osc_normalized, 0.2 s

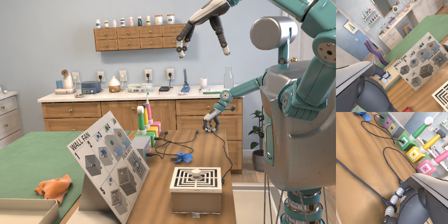R 378 -522 -4, 0 0 -100, 93 37 0, 1, tips 18 34 106, 19 56 108, 7 45 63. L 375 377 516, 0 0 -100, -100 0 0, 96, tips 15 12 123, 21 -106 124, 4 -106 125. Base. Camera 348 1265 580, 14 -96 -25, -99 -14 -5

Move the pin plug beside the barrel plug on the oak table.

[0.000, 0.000, 0.000, 0.000, 0.000, 0.000, 0.90, -0.001, -0.013, 0.002, -0.001, 0.013, 0.001, 0.000, 0.000, 0.000, 0.000, 0.000, 0.000, 0.000, 0.000, 0.000, -1.00, 0.000, 0.000, 0.000, 0.000, 0.000, 0.000, 0.000, 0.000, 0.000, 0.000, 0.000, 0.000]
